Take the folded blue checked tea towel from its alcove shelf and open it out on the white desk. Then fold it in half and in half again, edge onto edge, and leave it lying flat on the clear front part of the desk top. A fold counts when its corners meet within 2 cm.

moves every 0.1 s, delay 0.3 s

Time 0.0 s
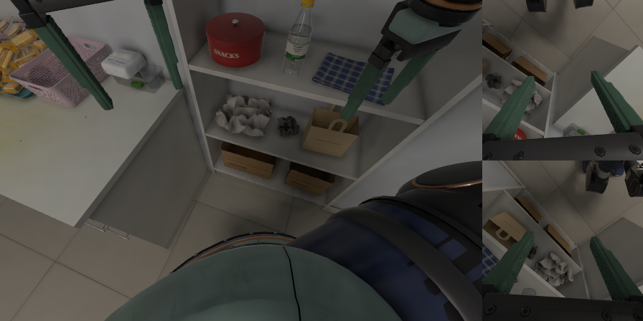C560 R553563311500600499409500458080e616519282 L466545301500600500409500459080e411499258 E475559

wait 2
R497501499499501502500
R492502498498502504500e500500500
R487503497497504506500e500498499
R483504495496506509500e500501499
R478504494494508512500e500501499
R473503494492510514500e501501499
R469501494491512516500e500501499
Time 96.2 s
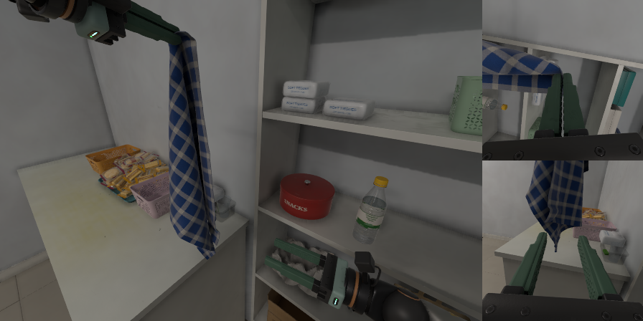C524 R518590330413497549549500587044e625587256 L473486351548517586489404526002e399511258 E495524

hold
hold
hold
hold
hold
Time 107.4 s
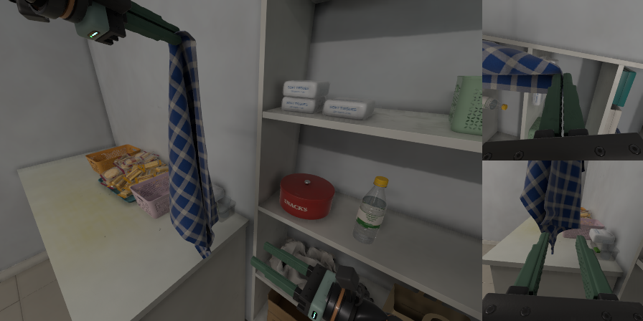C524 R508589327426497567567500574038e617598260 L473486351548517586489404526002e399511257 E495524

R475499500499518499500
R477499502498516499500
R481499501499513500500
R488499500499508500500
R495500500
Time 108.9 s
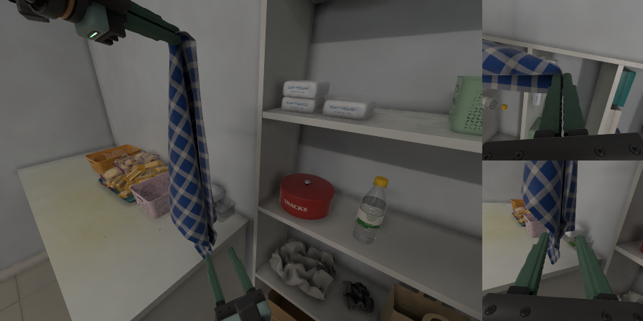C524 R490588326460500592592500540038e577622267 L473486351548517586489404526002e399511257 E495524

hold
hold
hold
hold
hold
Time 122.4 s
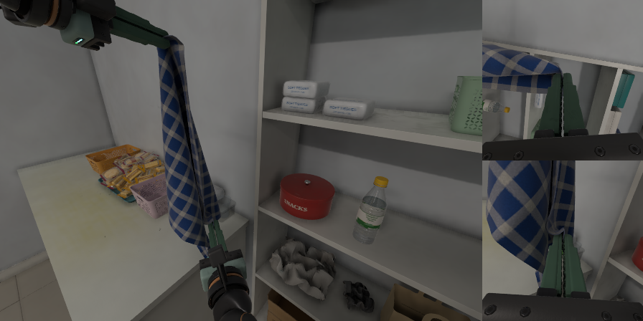C524 R485581348470500595595490530002e565615282 L464488351548516587490403523002e393516255 E495524

R498471534504496489500 L464514503503499502500
R495476530504496489500 L460518504503499502500
R493484523504496489500 L459521504502499502500
R492488520504496490500 L458524505502498502500e486520486
R490489520505496490500 L459526505502498502500
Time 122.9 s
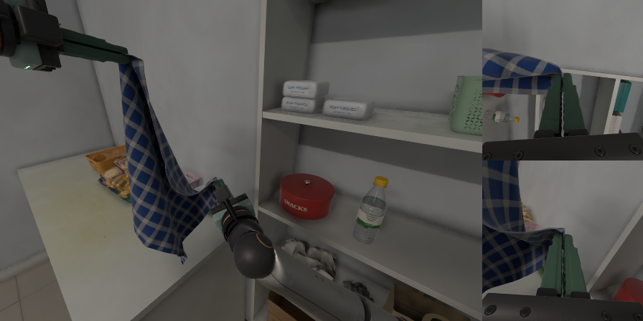C524 R485564367463499593588468535002e568598296 L444495352546513588494402518002e383528250 E495524

R488489521505496490500e498476512 L459526505502499502500
R486490520504496490500e499470513 L458526506501499502500
R486491520504496490500e499467513 L458526506502498502500
R487491521505496490500e497466512 L459527505502498502500
R486493520504496490500e496468509 L461527505502498502500
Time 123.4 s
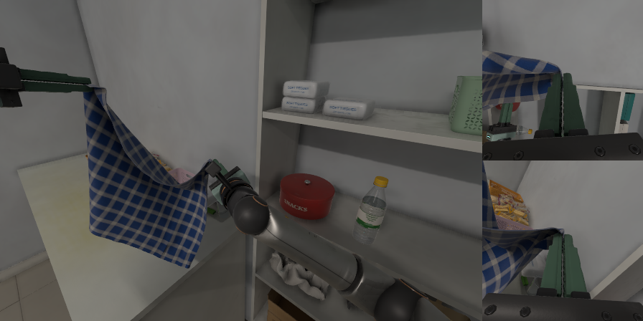C524 R480558379456499590578449537002e567585303 L421509354544512589497401515002e376539243 E495524

R485494520504496491500e492468508 L460528505502498502500
R485495519504497492500e489471506 L461529504502498502500
R486497518504497493500e487476504 L462530504
R485498517504497493500e483479503 L462531503501498501500
R484500517503497494500e481483501 L463531503501498501500
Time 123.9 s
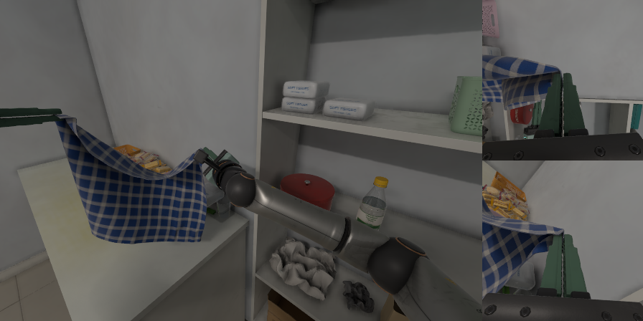C524 R472554390451500587565433537002e564568308 L399524357540510591500401511002e373549238 E495524

R484501517503497494500e478484500 L463532503501498501500
R484501517504497494500e475485500 L463532503501498501500
R484501517504498494500e473487496 L463532503500497501500
R484502516503498494500 L465531503500497501500
R488502512502498495500 L473524502
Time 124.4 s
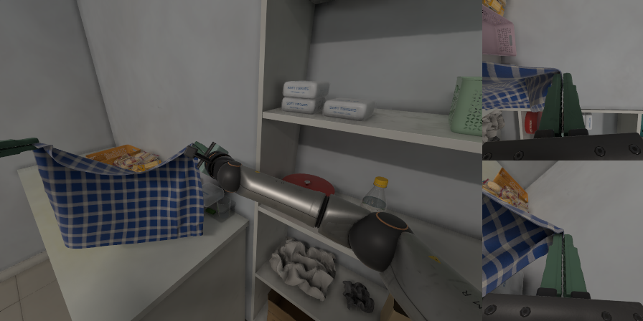C524 R463553400446500584554424535002e552558309 L379541358537509592501400509002e373554237 E495524

R492500509502499496500 L481517502501499501500
L490508501
R499500501
hold
hold
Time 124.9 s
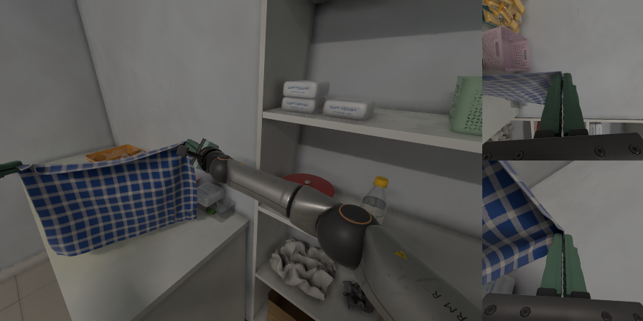C524 R457553407443500582546417532002e540555306 L364554359534508594503400508002e373557239 E495524

hold
hold
hold
E501500
E516504
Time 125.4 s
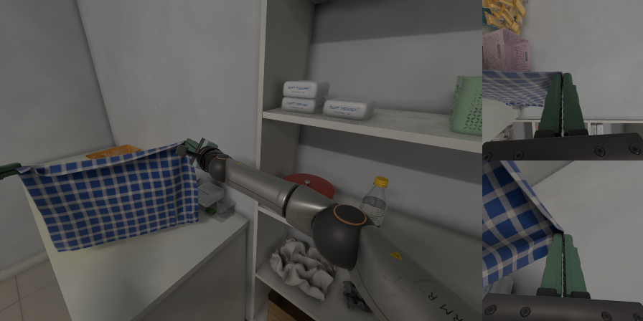C524 R457553407443500582546417532002e540555306 L363554359534508594503400508002e373557240 E495524

E545511
E578519
E603525
E611527
E600524
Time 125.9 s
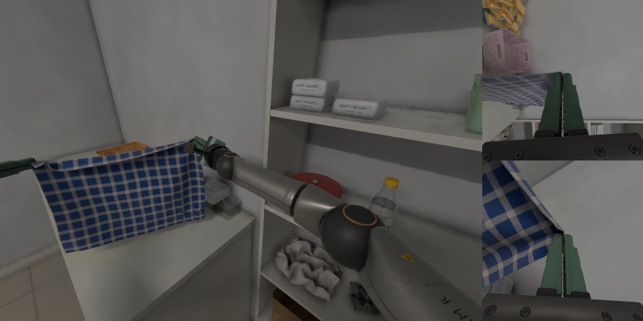C525 R463553409446500584547417530002e542555305 L368554364537508592503400508002e374557244 E501525

E571517
hold
hold
hold
hold
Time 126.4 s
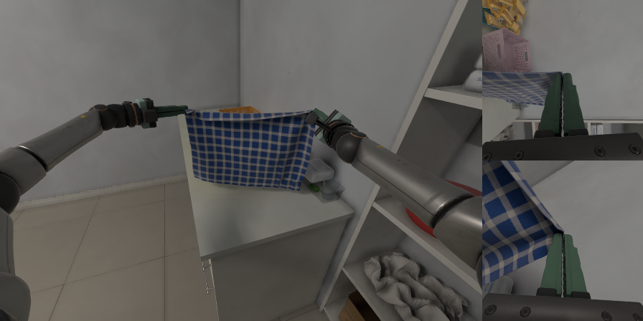C531 R555549407497500600556417502002e569551277 L450549418580508560507400505002e393553312 E530532

hold
hold
hold
hold
hold
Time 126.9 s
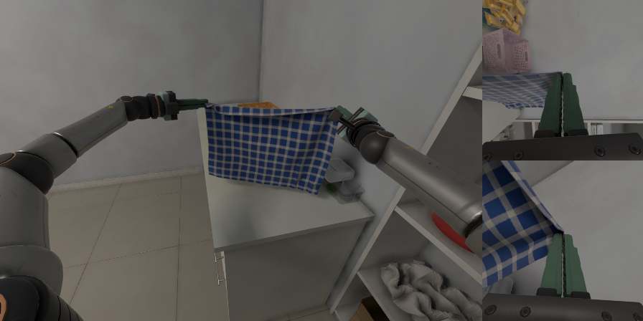C533 R574550400505500600556417497002e578551269 L471550419584508554507400505002e405553318 E532533

hold
hold
hold
hold
hold
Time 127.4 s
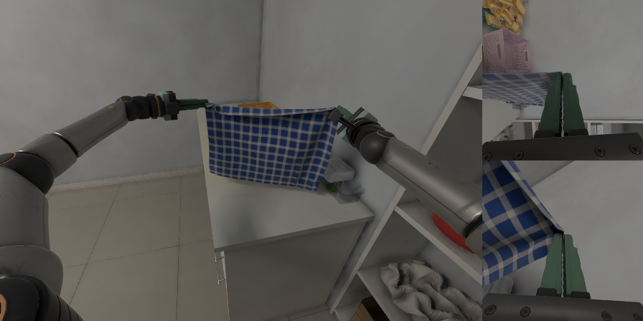C533 R574550400505500600556417497002e578551269 L471550419584508554507400505002e405553318 E532533

hold
hold
hold
hold
hold
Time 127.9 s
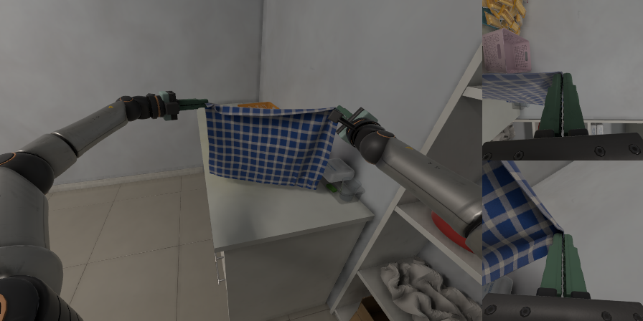C533 R574550400505500600556417497002e578551269 L471550419584508554507400505002e405553318 E532533

hold
hold
hold
hold
hold
